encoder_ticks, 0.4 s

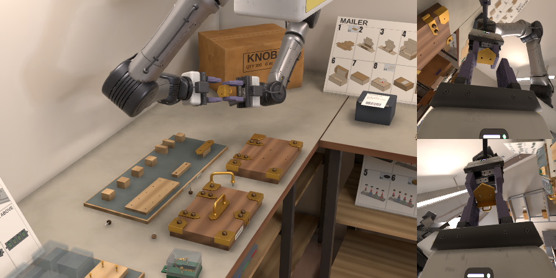R joints 16 44 -99 99 -137 -57 87, 204 -75 999, 44 86 27, -23 40 -89, 35. L joints 33 31 -87 101 119 -40 -162, 236 -42 1006, -45 -85 -27, 24 -40 88, 46. Torso joints 587. Base. Camera -539 1464 1648, 42 -80 -43, -89 -46 -1
2235,2546,923,3179,491,1400,3040,35,2420,2400,1057,3196,3403,1598,209,46,587,0,0,2048

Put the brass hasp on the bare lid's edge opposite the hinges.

2235,2546,923,3179,491,1400,3040,25,2416,2381,1045,3193,3378,1623,228,46,587,0,0,2048
